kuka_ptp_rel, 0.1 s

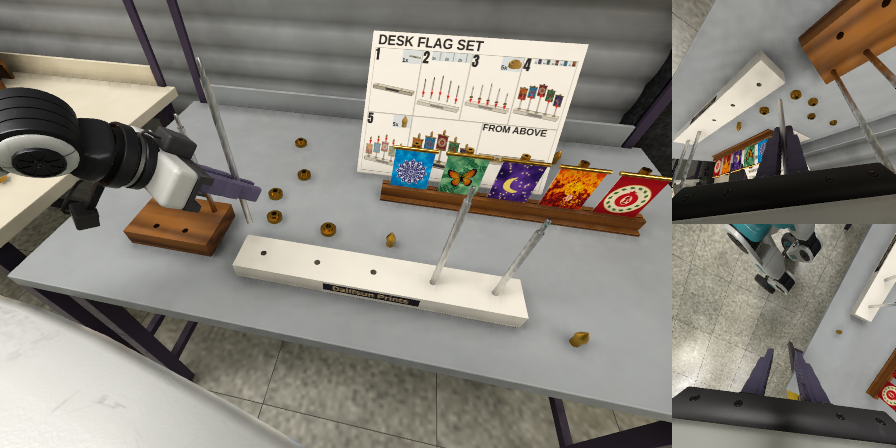R joints 134 80 -98 121 -63 116 -73, 300 -361 268, 0 0 -100, 87 49 0, 38. L joints 95 102 -97 140 70 -48 26, 424 321 146, 67 -23 -71, 33 94 0, 9. Torso joints 276. Base. Head 25 48. Camera 142 33 483, 61 28 -74, 42 -91 0

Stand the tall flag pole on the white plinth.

L: PTP_REL {A1 -0.44, A2 -4.50, A3 -0.06, A4 -0.15, A5 -3.53, A6 -0.99, A7 5.50}
L: GRIP(0.0)
